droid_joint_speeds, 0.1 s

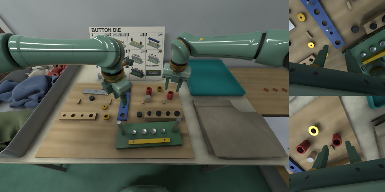R joints 109 25 -111 83 -106 88 -135, 560 -138 95, 0 0 -100, -27 -96 0, 44. L joints 107 30 -99 107 124 -99 -119, 463 99 129, 0 0 -100, -72 -69 0, 44. Torso joints 267. Base. Head 0 50. Camera 173 0 497, 64 0 -77, 0 -100 0

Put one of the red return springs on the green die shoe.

[-0.16, -0.02, -0.02, -0.05, -0.06, -0.14, 0.06, 0.60, 0.00, 0.00, 0.00, -0.01, 0.00, 0.00, 0.00, 0.60, 0.000, 0.000, 0.000, 0.00, 0.00, 0.00]
